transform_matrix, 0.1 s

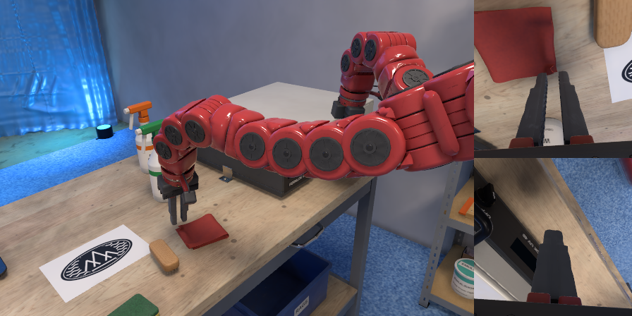R 558 -168 136, 16 0 -99, -76 64 -12, 0. L 744 233 52, 28 -8 -96, 29 96 0, 13. Camera 121 629 553, 65 -62 -44, -71 -70 -5
right matrix: -0.631 -0.760 0.156 0.558 -0.769 0.639 -0.002 -0.168 -0.098 -0.121 -0.988 0.136; gripper: 0.000
left matrix: -0.916 0.287 0.281 0.744 0.274 0.958 -0.083 0.233 -0.293 0.001 -0.956 0.052; gripper: 0.013

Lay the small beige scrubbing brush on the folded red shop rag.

right matrix: -0.631 -0.760 0.156 0.559 -0.770 0.638 -0.001 -0.168 -0.099 -0.121 -0.988 0.136
left matrix: -0.949 0.245 0.201 0.728 0.239 0.970 -0.051 0.245 -0.207 0.000 -0.978 0.075; gripper: 0.054
